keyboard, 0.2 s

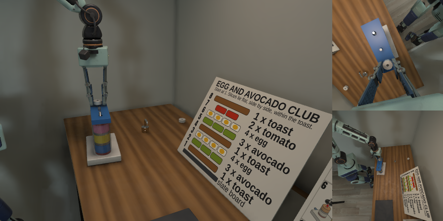R -244 266 860, 0 100 0, -98 0 -18, 30. Base. Camera 452, 0 34 94, 100 -1 0

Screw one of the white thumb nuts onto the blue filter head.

> e23 x12
